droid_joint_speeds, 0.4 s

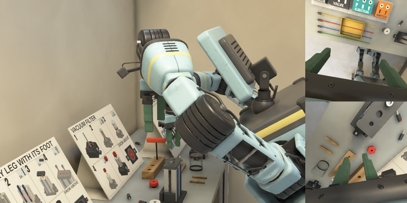R joints 150 43 -103 111 -70 89 105, 466 -190 176, 1 0 -100, 63 78 1, 28. L joints 170 48 -94 97 128 -115 57, 411 264 385, 0 -1 -100, 0 -100 1, 110. Torso joints 331. Base. Camera 110 1341 679, 27 -94 -21, -96 -27 -2

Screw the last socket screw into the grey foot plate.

[-0.26, 0.45, -0.04, 0.04, -0.32, -0.01, -1.94, 0.74, 0.00, 0.00, 0.00, 0.00, 0.00, 0.00, 0.00, 0.00, 0.001, 0.000, 0.000, 0.000]
